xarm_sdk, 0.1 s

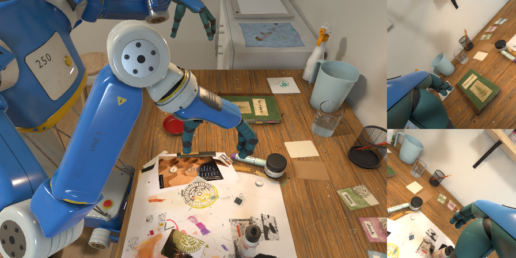R 578 -260 255, 0 0 -100, 99 11 -1, 83, tips 15 -3 124, 21 95 126, 4 96 125. L 480 192 259, 0 0 -100, -100 0 0, 96, tips 15 12 123, 24 -105 124, 6 -106 125. Base. Camera 582 -557 598, -10 70 -70, 99 12 -2
right.set_servo_cartesian([577.8, -259.8, 255.0, -179.7, 0.2, 96.2])
right.set_gripper_position(736)
right.move_thumb(15.2, -2.6, 124.4)
right.move_index(21.1, 94.9, 125.5)
right.move_middle(4.1, 96.2, 125.3)
left.set_servo_cartesian([479.9, 191.7, 259.2, 179.9, 0.0, -90.0])
left.set_gripper_position(850)
left.move_thumb(15.2, 12.0, 123.1)
left.move_index(23.9, -105.4, 124.4)
left.move_middle(6.0, -106.2, 125.3)
base.move(0.0, 0.0, 0.0)

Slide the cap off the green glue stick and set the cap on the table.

right.set_servo_cartesian([590.4, -235.1, 233.8, -179.8, 0.0, 105.6])
right.set_gripper_position(562)
right.move_thumb(15.2, 9.2, 124.4)
right.move_index(21.1, 84.1, 125.6)
right.move_middle(4.1, 84.4, 125.3)
left.set_servo_cartesian([480.1, 191.7, 259.1, 179.9, 0.0, -90.0])
left.move_index(23.6, -105.5, 124.3)
left.move_middle(6.1, -106.2, 125.3)
base.move(0.1, 0.0, 0.0)
